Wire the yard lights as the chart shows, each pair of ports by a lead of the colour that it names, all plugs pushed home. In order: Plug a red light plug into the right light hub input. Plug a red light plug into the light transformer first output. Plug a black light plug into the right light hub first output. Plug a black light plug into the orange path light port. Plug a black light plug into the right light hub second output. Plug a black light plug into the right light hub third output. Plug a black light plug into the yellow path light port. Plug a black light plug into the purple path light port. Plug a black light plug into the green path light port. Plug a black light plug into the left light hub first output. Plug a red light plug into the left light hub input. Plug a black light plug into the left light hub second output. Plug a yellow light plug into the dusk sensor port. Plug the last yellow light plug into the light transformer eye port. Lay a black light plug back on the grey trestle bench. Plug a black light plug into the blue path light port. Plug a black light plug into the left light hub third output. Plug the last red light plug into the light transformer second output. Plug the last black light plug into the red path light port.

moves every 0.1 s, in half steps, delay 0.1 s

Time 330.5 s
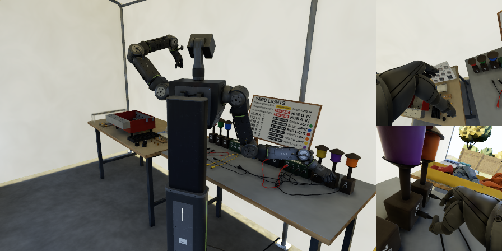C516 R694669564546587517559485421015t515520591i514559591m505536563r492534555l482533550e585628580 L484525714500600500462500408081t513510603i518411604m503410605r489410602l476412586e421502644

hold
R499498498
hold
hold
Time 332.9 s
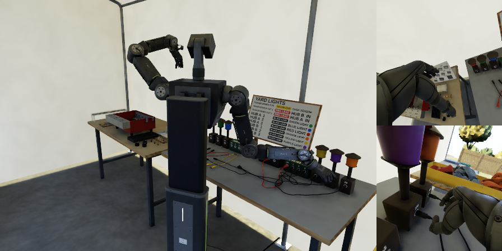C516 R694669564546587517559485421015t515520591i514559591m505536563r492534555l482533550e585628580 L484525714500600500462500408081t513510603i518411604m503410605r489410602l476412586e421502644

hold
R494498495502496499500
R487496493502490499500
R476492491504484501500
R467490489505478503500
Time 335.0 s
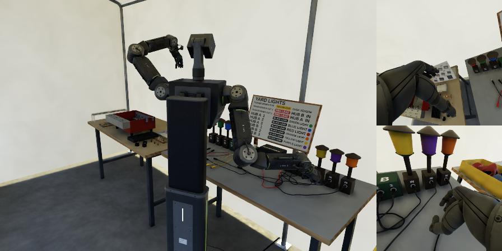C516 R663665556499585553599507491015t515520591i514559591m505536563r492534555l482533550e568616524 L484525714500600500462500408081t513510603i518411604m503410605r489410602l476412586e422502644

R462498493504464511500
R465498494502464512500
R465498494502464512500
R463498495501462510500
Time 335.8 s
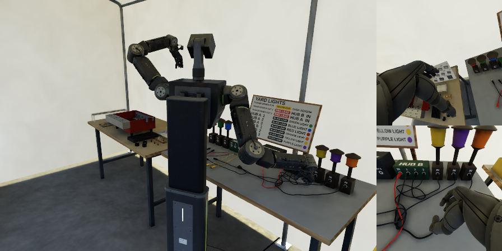C516 R648664555463581546591520537015t515520591i514559591m505536563r492534555l482533550e573607515 L484525714500600500462500408081t513510603i518411604m503410605r489410602l476412586e422502644

R482500502498478507500
R485502500498484507500
R492502501499490504500
hold
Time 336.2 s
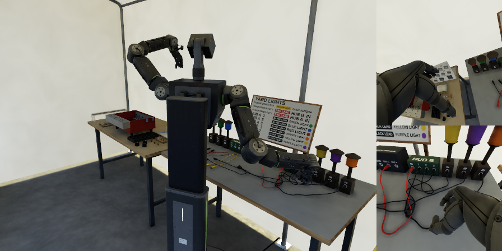C516 R645664555455580540585524547015t515520591i514559591m505536563r492534555l482533550e575606514 L484525714500600500462500408081t513510603i518411604m503410605r489410602l476412586e422502644

hold
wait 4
R498500501
hold
hold
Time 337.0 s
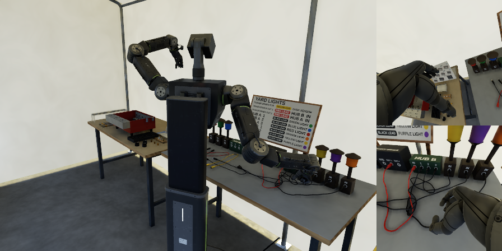C516 R644665555453579539584525549015t515520591i514559591m505536563r492534555l482533550e576606514 L484525714500600500462500408081t513510603i518411604m503410605r489410602l476412586e422502644

R500498500
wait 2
B500503501
B499511506
B497522513
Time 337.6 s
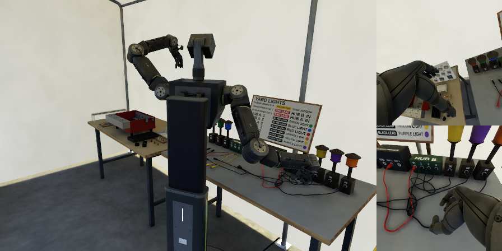C516 R643665556453579539583525549015t515520591i514559591m505536563r492534555l482533550e574606515 L483525714500600500463500407081t513510603i518411604m503410605r489410602l476412586e419502644

B495533521
B493543527
R490494501 B492551532
B491557535
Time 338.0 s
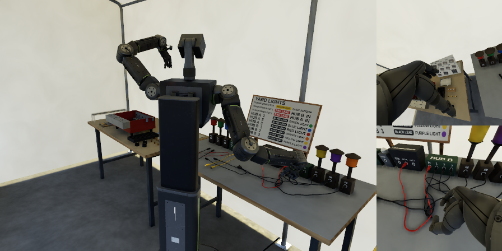C516 R630665568451579536580525555015t515520591i514559591m505536563r492534555l482533550e565606521 L459525716500600500468500405081t513510603i518411604m503410605r489410602l476412586e404503642

B490561538
B490562538
B490561538
B491557536
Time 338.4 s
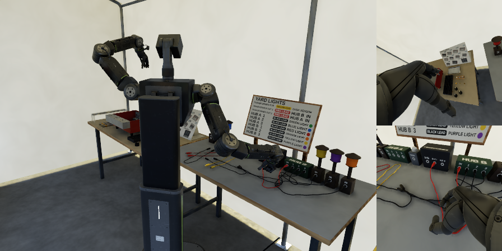C516 R604665587447579530573525563015t515520591i514559591m505536563r492534555l482533550e546606533 L418525715500600500479500402081t513510603i518411604m503410605r489410602l476412586e373502636

B492552533
B493544528
B494535522
B497524515
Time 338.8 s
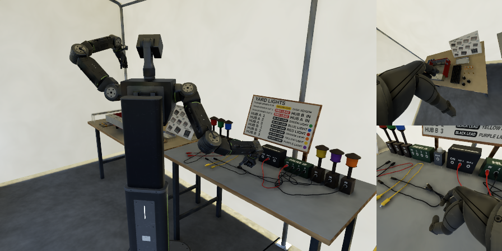C516 R580664601445580525567525570015t515520591i514559591m505536563r492534555l482533550e528606542 L383525710500600500488500401081t513510603i518411604m503410605r489410602l476412586e345502627

B499513507
hold
hold
hold
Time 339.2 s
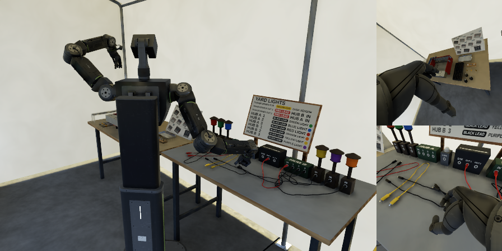C516 R576664603444579524566525571015t515520591i514559591m505536563r492534555l482533550e522606544 L377525709500600500490500400081t513510603i518411604m503410605r489410602l476412586e337502624

hold
hold
hold
hold
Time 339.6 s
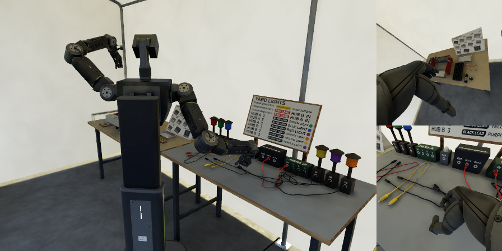C516 R576665603444579524566525571015t515520591i514559591m505536563r492534555l482533550e522606544 L377525709500600500490500400081t513510603i518411604m503410605r489410602l476412586e337502624

hold
hold
B503502501
B509507503
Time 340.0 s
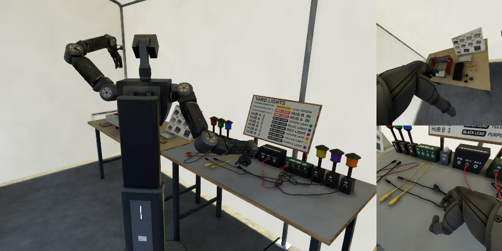C516 R576665603444579524566525571015t515520591i514559591m505536563r492534555l482533550e522606544 L378525709500600500490500400081t513510603i518411604m503410605r489410602l476412586e337502624

B518513506
B528519510
B536526513
B543531515
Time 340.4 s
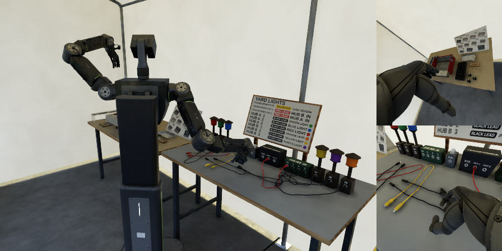C516 R570665615443579523564525572015t515520591i514559591m505536563r492534555l482533550e518606553 L370524716500600501492501400081t513510603i518411604m503410605r489410602l476412586e332502630

B548535517
B552537519
B553539519
B554540519
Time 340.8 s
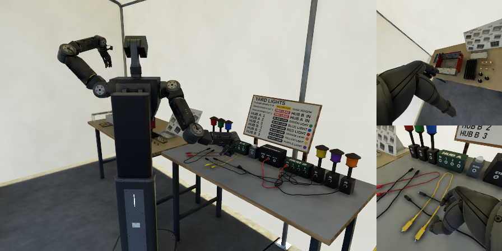C516 R555665644443579520560525576015t515520591i514559591m505536563r492534555l482533550e507606578 L349525735500600500498500400081t513510603i518411604m503410605r489410602l476412586e317502645

B553539519
B550536518
B546533516
B540529514
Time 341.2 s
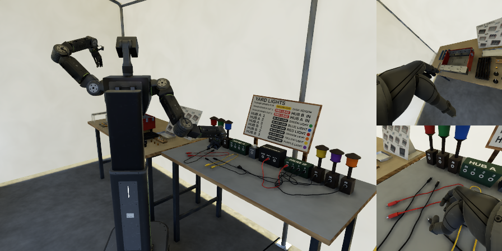C516 R535664677442580516556525579015t515520591i514559591m505536563r492534555l482533550e490606611 L324525756500600500504500400081t513510603i518411604m503410605r489410602l476412586e296502665

B532524512
B524517509
B515510505
hold
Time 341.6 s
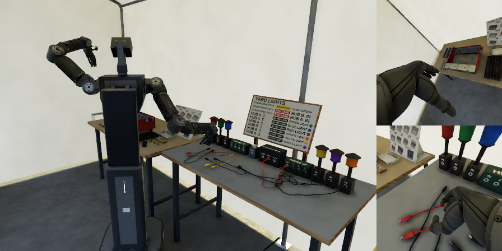C516 R525664691441580514554525581015t515520591i514559591m505536563r492534555l482533550e482606624 L312525764500600500506500400081t513510603i518411604m503410605r489410602l476412586e287502673

hold
hold
hold
hold
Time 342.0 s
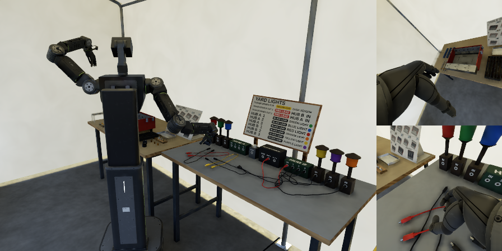C516 R526665691441579515554525581015t515520591i514559591m505536563r492534555l482533550e482606624 L313525763500600500506501400081t513510603i518411604m503410605r489410602l476412586e287502673

hold
hold
hold
hold
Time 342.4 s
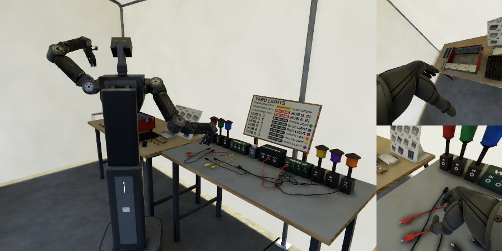C516 R526664691441579515554525581015t515520591i514559591m505536563r492534555l482533550e482606624 L313525764500600500506500400081t513510603i518411604m503410605r489410602l476412586e287502673

R499500498502504499500
R499498498502510499500
R498498501503516497500
R498498501503522497500
